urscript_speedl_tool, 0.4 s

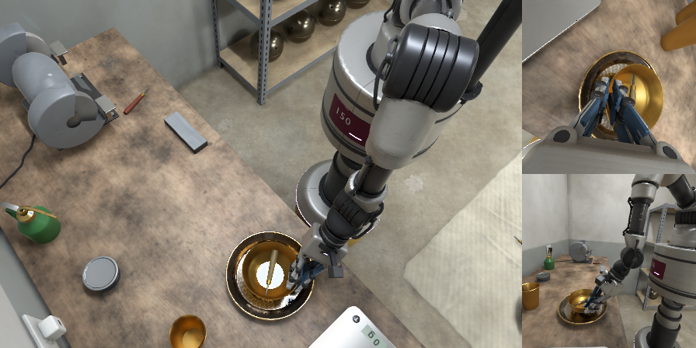R 114 920 233, -40 84 -36, -90 -30 31, 9. Camera 974, 3 87 49, 100 -3 0

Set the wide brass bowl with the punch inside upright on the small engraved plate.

speedl(in_tool([-0.004, -0.002, 0.008, 0.00, 0.00, 0.00]), a=5)
rq_move(255)
